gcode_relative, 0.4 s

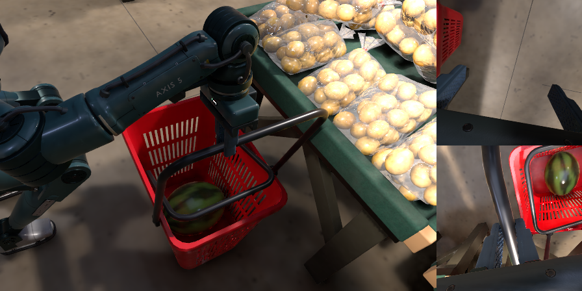R 453 -554 816, 1 -17 -99, 4 98 -17, 18. L 441 182 839, 0 0 -100, 0 100 0, 110. Camera 222 -820 1271, 38 47 -79, 86 -50 11

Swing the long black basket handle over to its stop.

T1 G91 G1 X-0.5 Y-9.4 Z-1.8 A-0.5 B0.1 C0.0 S13.8
